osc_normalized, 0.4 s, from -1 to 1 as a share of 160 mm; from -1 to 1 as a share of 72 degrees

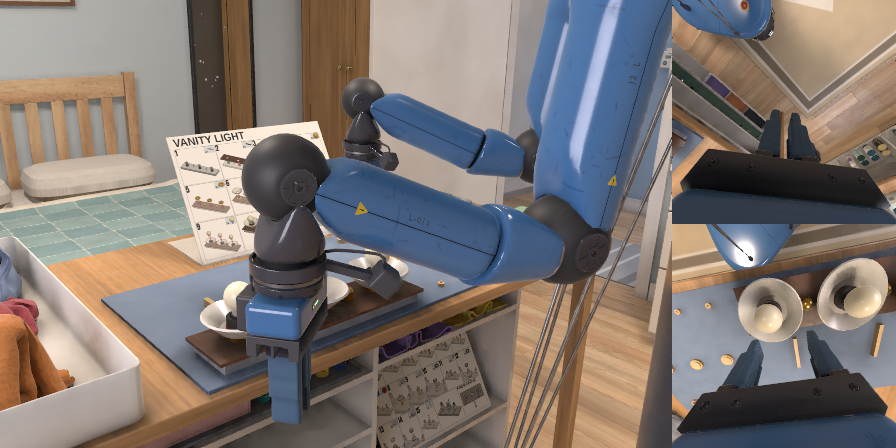R 424 -165 965, 1 0 -100, 58 81 0, 62. L 369 420 967, 0 0 -100, 0 100 0, 14. Base. Camera 199 927 1319, 23 -92 -31, -97 -24 0

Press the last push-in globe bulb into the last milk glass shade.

[0.284, -0.224, -0.050, 0.000, 0.000, 0.000, -0.32, 0.000, 0.000, 0.000, 0.000, 0.000, 0.000, 0.69, 0.000, 0.000, 0.000]
